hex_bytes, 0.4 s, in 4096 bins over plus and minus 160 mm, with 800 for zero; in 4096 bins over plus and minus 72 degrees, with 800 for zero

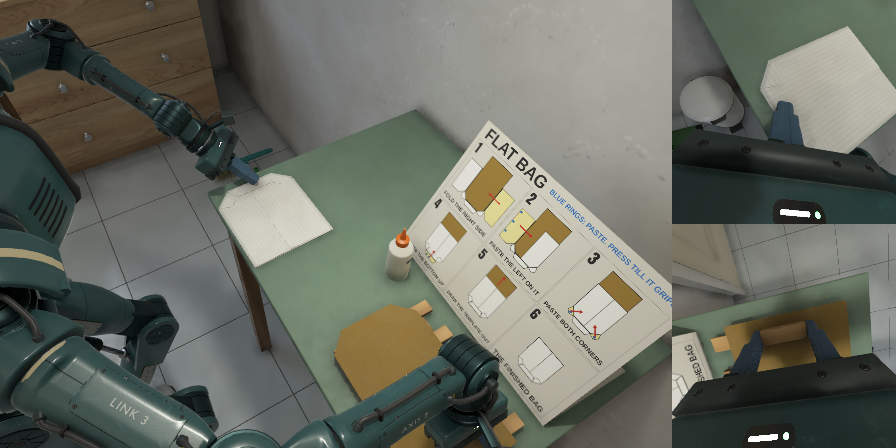R 202 797 190, 15 95 -27, -86 -1 -51, 59. L -178 815 767, 70 71 -11, -16 0 -99, 0. Base. Camera 837, 1 79 62, 100 -1 0

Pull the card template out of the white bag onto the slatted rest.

80B79B87C8008008008DA7F97FE810800800800FFF800800800
